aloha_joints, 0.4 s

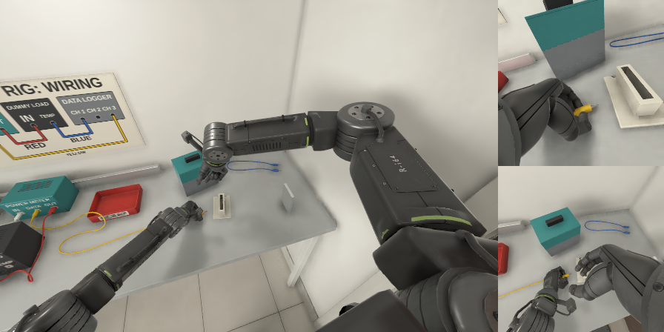R joints 92 34 -101 101 69 -67 131, 562 -61 225, 3 59 -81, 64 -63 -44, 25, tips 13 21 104, 20 58 105, 5 58 105, -8 34 56, -18 32 50. L joints 46 12 -73 61 26 -34 74, 605 -25 -3, 2 -45 -89, -100 -5 0, 2, tips 15 -28 90, 16 -47 91, 5 -37 60, -8 -34 54, -18 -33 49. Torso joints 810. Base. Head -23 43. Camera 131 -33 665, 67 -29 -68, -39 -92 0
[0.809, 0.216, -1.267, 1.060, 0.447, -0.594, 1.292, 0.02, 0.015, -0.028, 0.090, 0.016, -0.047, 0.091, 0.005, -0.037, 0.060, -0.008, -0.034, 0.054, -0.018, -0.033, 0.049, 1.610, 0.599, -1.755, 1.758, 1.196, -1.170, 2.282, 0.30, 0.013, 0.021, 0.104, 0.020, 0.058, 0.105, 0.005, 0.058, 0.105, -0.008, 0.034, 0.056, -0.018, 0.032, 0.050, 0.810, 0.000, 0.000, 0.000, -0.401, 0.750]

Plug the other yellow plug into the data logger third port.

[0.812, 0.221, -1.265, 1.073, 0.448, -0.604, 1.293, 0.00, 0.015, -0.037, 0.086, 0.017, -0.038, 0.086, 0.005, -0.037, 0.056, -0.008, -0.034, 0.052, -0.017, -0.033, 0.046, 1.613, 0.603, -1.757, 1.766, 1.185, -1.162, 2.261, 0.31, 0.013, 0.021, 0.105, 0.020, 0.058, 0.105, 0.005, 0.057, 0.105, -0.008, 0.034, 0.055, -0.017, 0.032, 0.050, 0.810, 0.000, 0.000, 0.000, -0.400, 0.751]
